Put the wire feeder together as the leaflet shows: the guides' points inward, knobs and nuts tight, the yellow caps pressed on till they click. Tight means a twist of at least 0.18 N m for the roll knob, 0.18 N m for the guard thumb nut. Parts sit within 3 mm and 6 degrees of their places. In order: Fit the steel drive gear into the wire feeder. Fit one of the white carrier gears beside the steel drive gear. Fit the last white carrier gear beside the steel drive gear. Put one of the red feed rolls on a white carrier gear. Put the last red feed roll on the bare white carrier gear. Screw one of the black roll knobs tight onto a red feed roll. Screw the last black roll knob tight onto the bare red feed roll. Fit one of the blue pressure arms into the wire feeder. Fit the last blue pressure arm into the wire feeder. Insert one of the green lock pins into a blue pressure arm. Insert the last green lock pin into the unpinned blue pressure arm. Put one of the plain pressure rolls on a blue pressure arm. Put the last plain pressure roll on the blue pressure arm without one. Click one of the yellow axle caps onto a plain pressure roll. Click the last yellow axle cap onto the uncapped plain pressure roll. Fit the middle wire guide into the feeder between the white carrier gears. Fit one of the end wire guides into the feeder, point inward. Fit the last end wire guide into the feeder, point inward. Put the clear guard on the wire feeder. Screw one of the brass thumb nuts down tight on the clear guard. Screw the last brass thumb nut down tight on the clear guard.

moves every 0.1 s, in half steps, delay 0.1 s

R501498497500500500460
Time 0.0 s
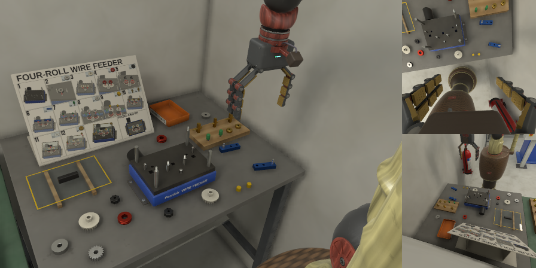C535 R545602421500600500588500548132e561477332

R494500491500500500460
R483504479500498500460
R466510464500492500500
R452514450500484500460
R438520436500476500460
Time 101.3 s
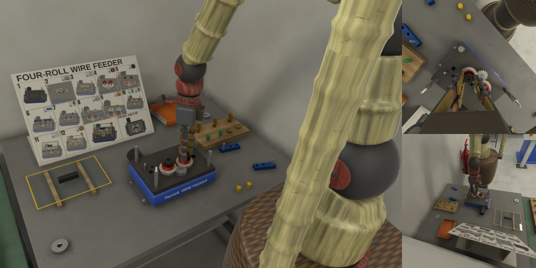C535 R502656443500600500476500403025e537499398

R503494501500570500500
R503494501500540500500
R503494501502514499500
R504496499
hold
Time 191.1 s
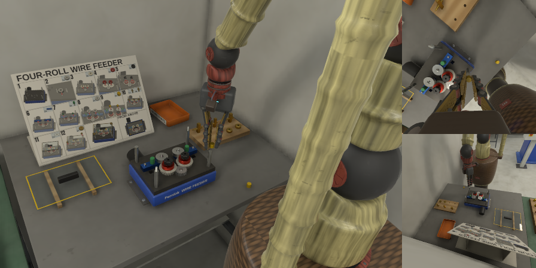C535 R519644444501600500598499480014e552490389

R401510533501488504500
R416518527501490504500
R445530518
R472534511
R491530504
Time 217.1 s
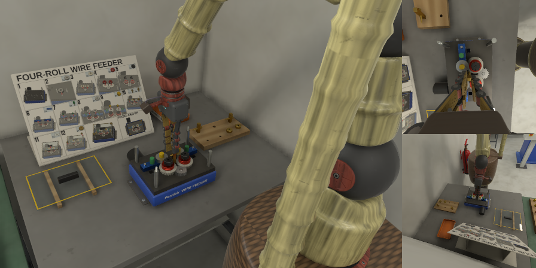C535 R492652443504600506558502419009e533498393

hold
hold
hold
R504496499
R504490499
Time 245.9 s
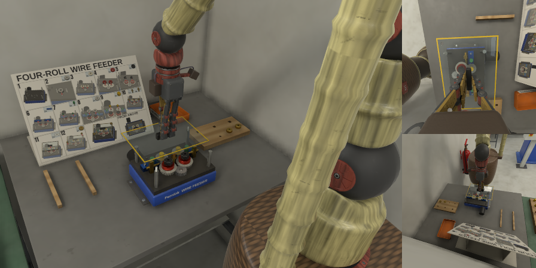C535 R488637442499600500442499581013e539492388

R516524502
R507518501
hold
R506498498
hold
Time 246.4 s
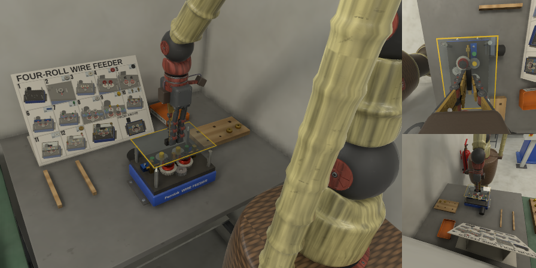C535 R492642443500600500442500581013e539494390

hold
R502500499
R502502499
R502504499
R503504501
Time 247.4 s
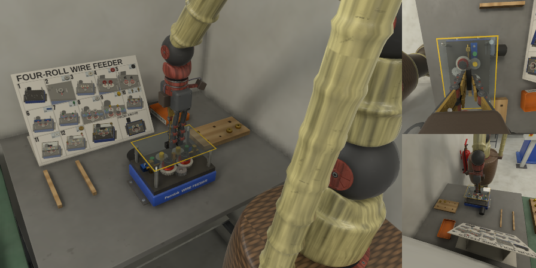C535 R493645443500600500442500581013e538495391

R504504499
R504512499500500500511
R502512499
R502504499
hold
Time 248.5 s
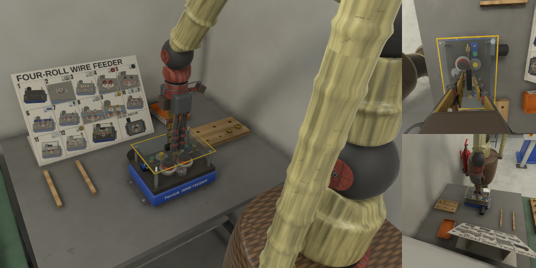C535 R493648443500600500442500581024e537496393

R504462500500500500525
R513452510
R522456523500498500500
R538472547500496500500
R554490571500494500500
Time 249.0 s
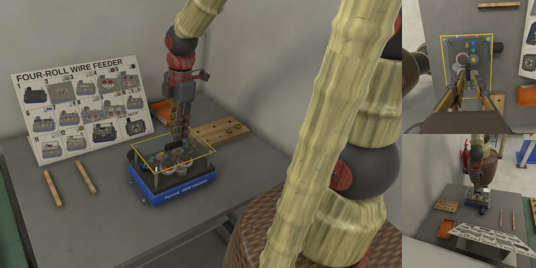C535 R496639447500600501441499581025e541492390

R566502585500490500500
R572506594500488500500
R575512595502486499500
R574518593502486499500
R572530590502486499500
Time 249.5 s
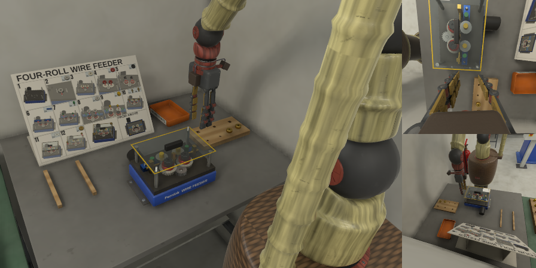C535 R513641471499600500433500574049e547496402

R570542588502486499500
R567550587502488499500
R566554585504488499500
R566554584504486499500
R562552581504486499500
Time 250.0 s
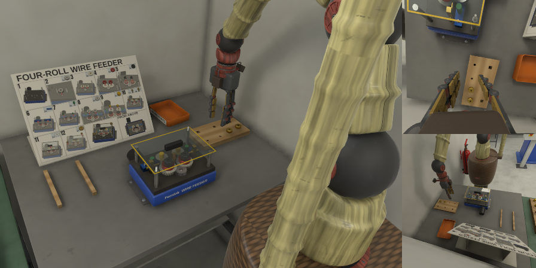C535 R531654495500600499424500565049e552508421

R554548571504490499500
R544544556
R526536533502498499500
R512528513
R503514503
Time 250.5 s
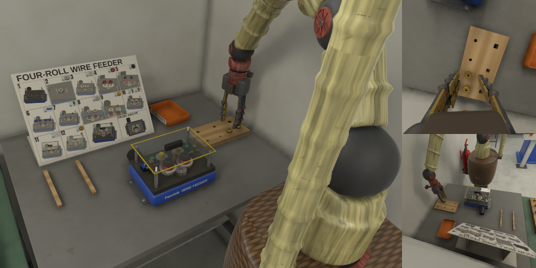C535 R543666510500600499420500560049e557522435

hold
hold
hold
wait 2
R499498496
R497498497
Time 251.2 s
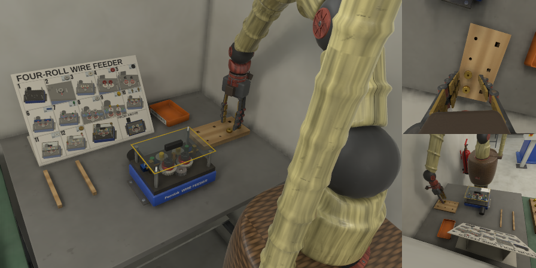C535 R543668510500600500420500561049e557524436

R497496497
hold
hold
hold
R502506495
R504516494
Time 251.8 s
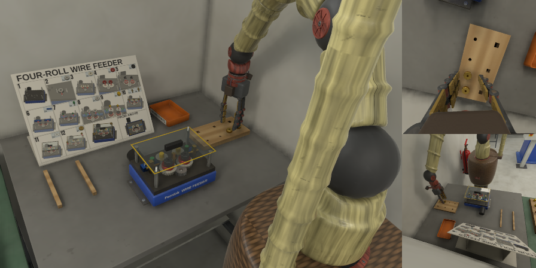C535 R542668510500600500420500561049e557524436

R504522494
R501520497500500500466
R501516497
R499510498
R499504498503500501500
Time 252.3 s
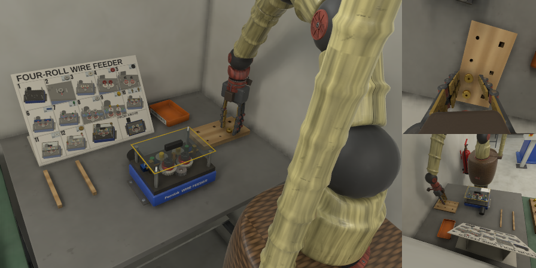C535 R543673509500600500420500560049e557527438

hold
hold
hold
hold
hold
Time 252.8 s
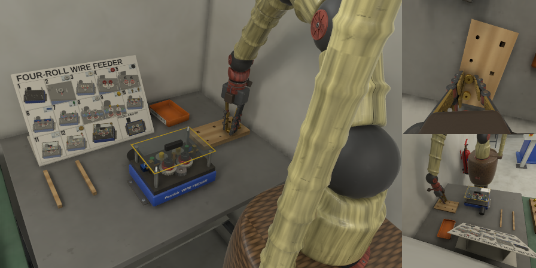C535 R543674509500600501420499561024e557528438

R499480496
R497462493500498500490
R486442482500490500500
R472434468500480500500
R451432453499466498500
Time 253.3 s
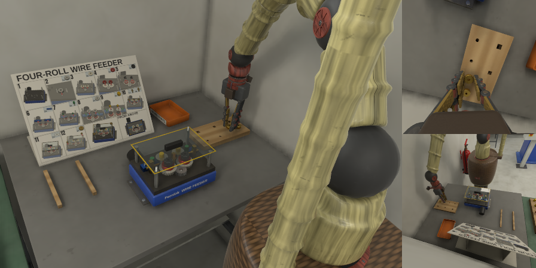C535 R542668508499600501419499558023e557523434

R436436437499456498500
R429440429500452500500
R431440429498452501500
R431440429498452501500
R431442431498450501500
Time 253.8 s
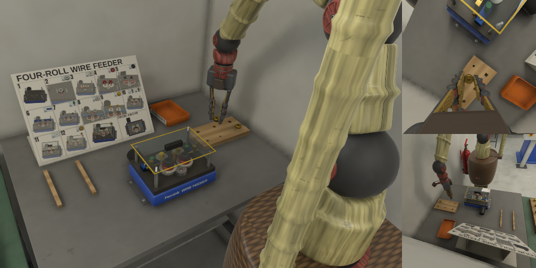C535 R526651492500600502403500523023e550508419

R431446431498452501500
R431452431496454501500
R438466436496464501500
R449484447498476501500
R467506466498486501500
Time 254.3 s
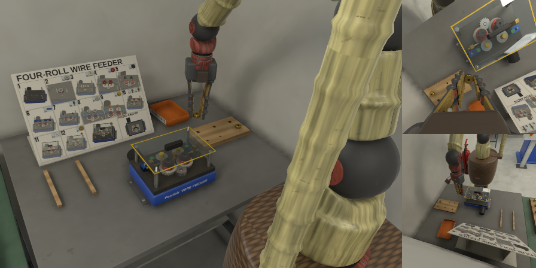C535 R507639474500600501402500482023e544498405

R484520481
R497524493
R501516497
R504506499
hold
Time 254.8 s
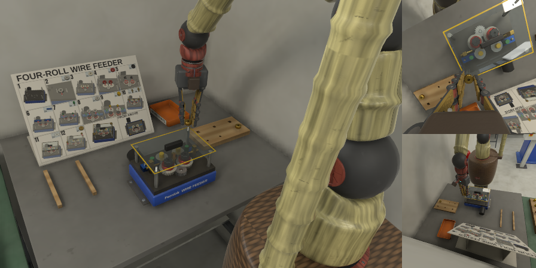C535 R502643469500600500403500476023e541499404

hold
hold
hold
hold
R504496500
R505496502
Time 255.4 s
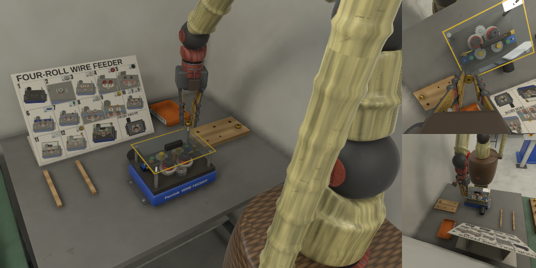C535 R502643469500600500403500476023e541499404

hold
hold
hold
R504500499
R504504499
R504506499
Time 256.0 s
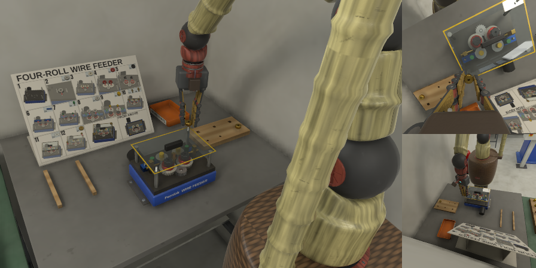C535 R503644470500600500403500476023e541500405

R502506499
R502506499
R504506499
R504506499
R504506499500508500500
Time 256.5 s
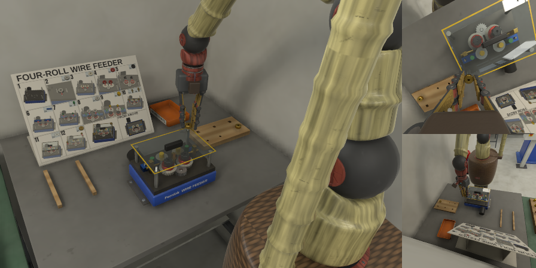C535 R503646470500600500403500476023e541501406

R502502499500546500500
R504502499500586500500
R504502499500606500500
R504502499500612500500
R504502499500612500500
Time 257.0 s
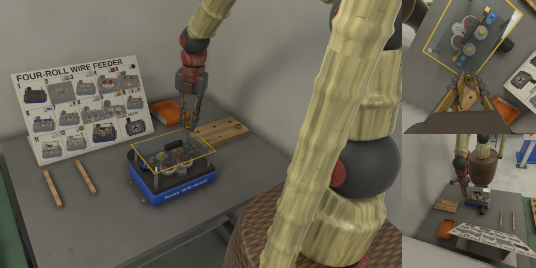C535 R502647470499600501407499538023e541501406

R503502497500610500500
R503500497498610501500
R503500497498612501500
R503500497498612501500
R503500497498612501500
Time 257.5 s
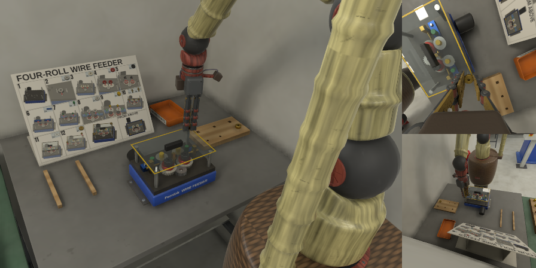C535 R502647470500600501484499599023e540501406

R503500497498612501500
R503500497498612501500
R503500497498612501500
R502500495498610501500
R500500496498610501500
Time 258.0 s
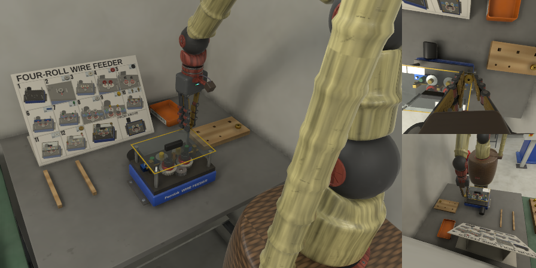C535 R503647470500600501577499564023e540501406

R500500496499612503500
R500500496501612502500
R501500497501612502500
R501500497499612503500
R501500497499612503500
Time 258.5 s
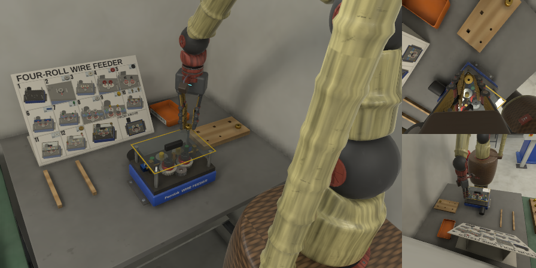C535 R503647470500600501595500468023e540501406

R501500497501610502500
R501500497500610500500
R499500498501612502500
R501500497501612502500
R501500497501612502500
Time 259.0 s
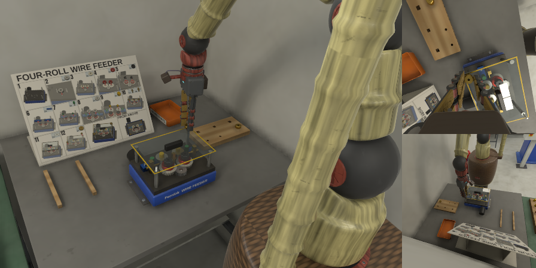C535 R503647470500600501521500402023e540501406

R502500499500612500500
R502500499500612500500
R502500499500604500500
R502500499501566502500
hold
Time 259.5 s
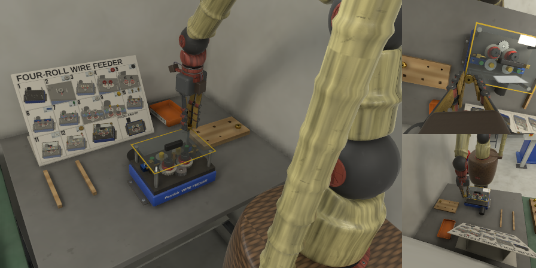C535 R503647470500600500432500427023e540501407

R502500499500504500500
hold
hold
R502500499500502500510
R502500499500502500508
R504500499500498500500
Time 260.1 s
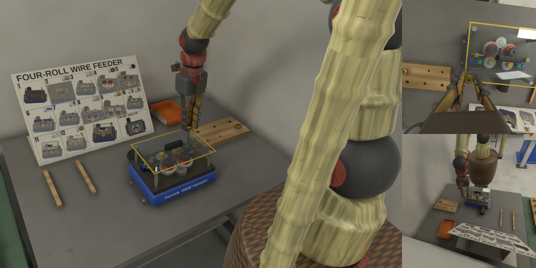C535 R503647470500600500428500430023e540501407

R504500500500486500500
R504498500500450500500
R502494499501414502500
R503494497501396502500
R504496499500392500500
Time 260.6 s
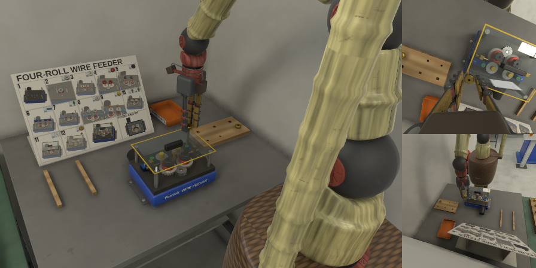C535 R503647470500600500457500410031e540501407

R504498499500392500500
R502498499500392500500
R502496499500394500500
R502496499500394500500
R504496499500392500500
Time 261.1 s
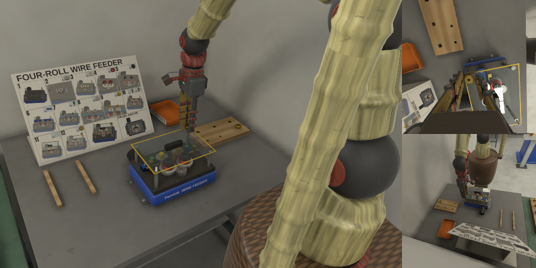C535 R503647470500600500553500415031e540501406

R504498499500392500500
R502498499500392500500
R502496499500392500500
R502496499500392500500
R504496499500394500500
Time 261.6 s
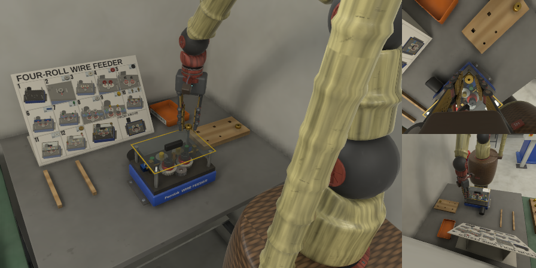C535 R503647470500600500600500500031e540501406

R504498499500394500500
R504496500500392500500
R503496501500392500500
R502496499500392500500
R502498499500394500500
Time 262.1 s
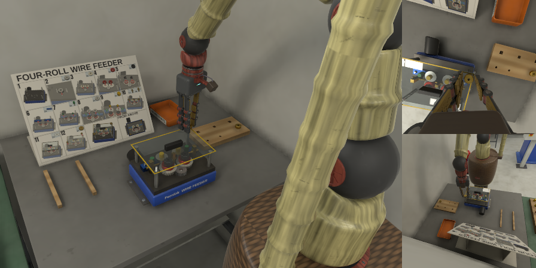C535 R503647470500600500554500584031e540501407

R502498499500394500500
R502496499500392500500
R504496499501392502500
R504496499501392502500
R504498499500392500500
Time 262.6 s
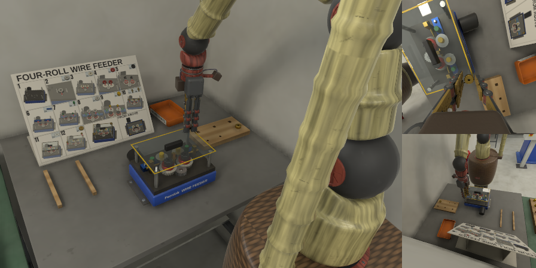C535 R503647470500600500458500591031e540501407

R502498499500392500500
R502496499500394500500
R502496499500394500500
R504496499500398500485
R504498499501422502500
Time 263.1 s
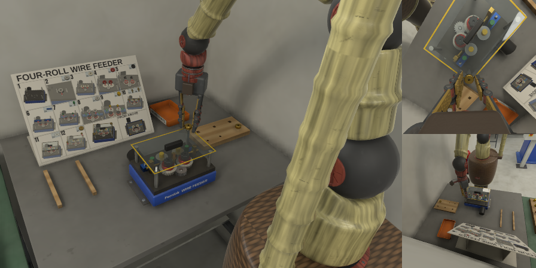C535 R503647470500600500401500513031e540501407

R502498499501452502500
R502498499500476500500
hold
R504496499500508500500
R504496499500524500500
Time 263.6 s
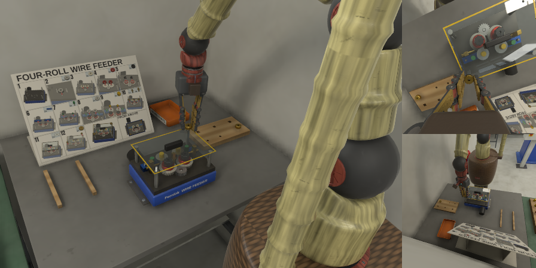C535 R503647470500600500404500471024e540501407

R504496499500556500500
R504496499500586500490
R504496499500602500500
R504496499500604500500
R504496499500604500500
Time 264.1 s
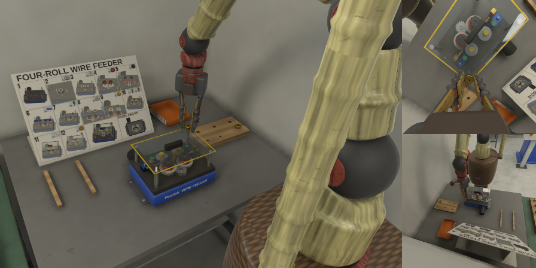C535 R503648470500600500404500530023e540501407

R504496499500604500500
R504496499500604500500
R504496499500604500500
R504496499500604500500
R504496499500604500500
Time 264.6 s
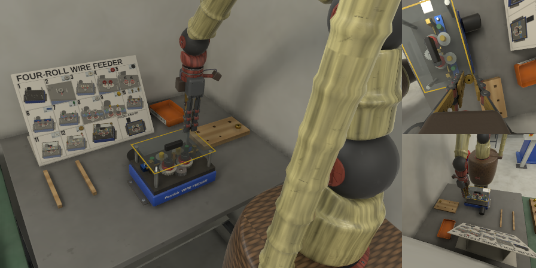C535 R503648470500600501471499596023e540501407

R504496499500604500500
R504496499500606500500
R504496499500606500500
R504496499500604500500
R504496499500604500500
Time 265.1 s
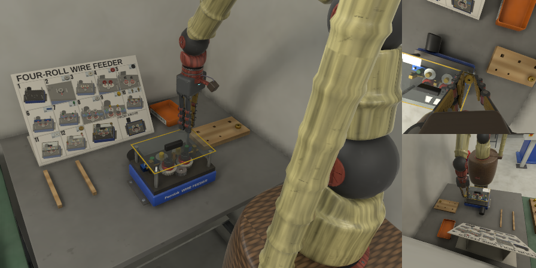C535 R503648470500600501563499577023e540501406

R504496499500604500500
R504496499500604500500
R504496499500604500500
R504496499500604500500
R504496499501604502500
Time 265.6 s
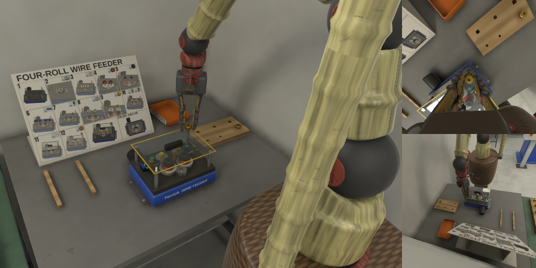C535 R503648470500600501600500491023e540501407

R504496499501604502500
R504496499500606500500
R504496499500606500500
R504496499501604502500
R504496499501604502500
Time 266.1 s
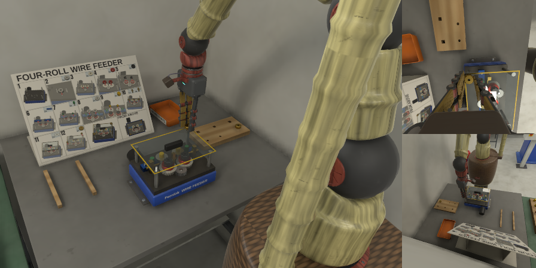C535 R503648470500600501548500412023e540501407

R504496499500604500500
R504496499500604500500
R504496499500602500510
R504496499500588500508
R504494499500570500500
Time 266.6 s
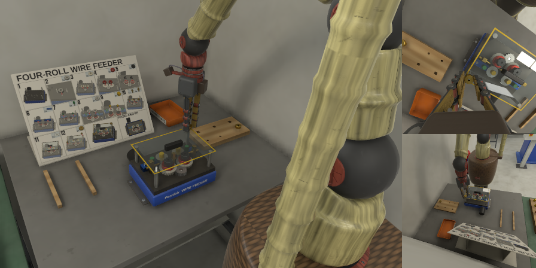C535 R503648470500600500455500411023e540501407

R502494499500540500500
R502496499500514500500
hold
R502498499
hold
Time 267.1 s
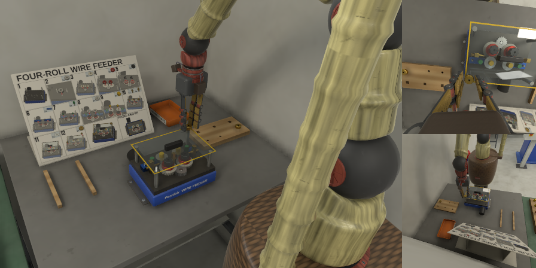C535 R503647470500600500428500430031e540501407

hold
R502496499500454500500
R502496499500410500500
R502496499500394500500
R504498499501392502500
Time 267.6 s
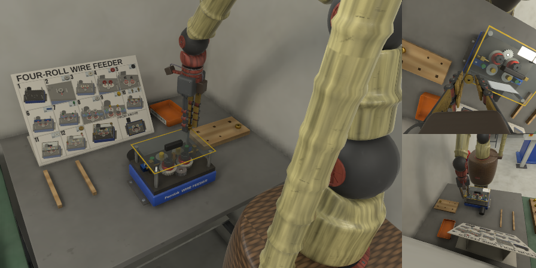C535 R503647470500600500464500407031e540501407

R504498499501392502500
R504496499500392500500
R502496499500392500500
R502496499500392500500
R504498499500392500500
